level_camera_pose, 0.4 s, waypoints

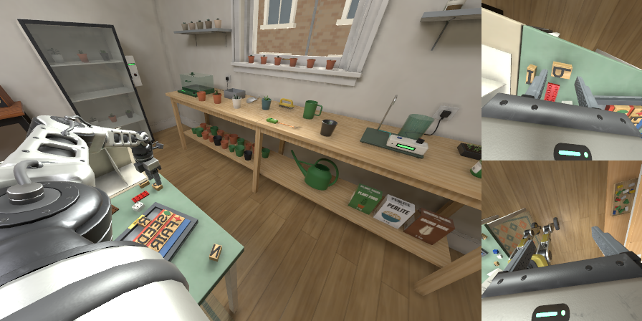R 439 133 -101, 0 100 0, 77 0 -64, 110. L -392 501 539, 0 100 0, 82 0 -57, 54. Base. Head 40 36. Camera 1374, 0 59 81, 100 0 0
R610533225500600500577500436110 L402625385500600500582500443054 B500500500 E500500

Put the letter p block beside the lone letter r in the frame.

L402627385500600500583500445051
